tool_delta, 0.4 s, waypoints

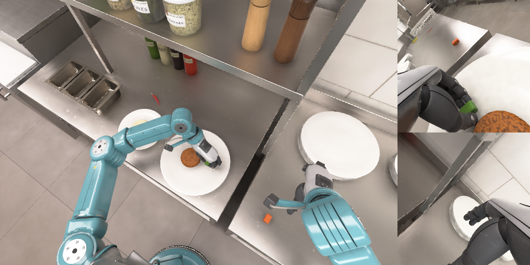R 224 547 117, 0 100 0, 54 0 84, 96, tips 15 -12 123, 21 106 124, 4 106 125. L -5 781 274, 0 100 0, -84 0 54, 18, tips 15 -31 125, 21 -64 125, 4 -63 126. Camera 805, -4 89 46, 100 5 0

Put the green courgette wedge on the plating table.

L500500489500500500483t501489496i500506498m500503498
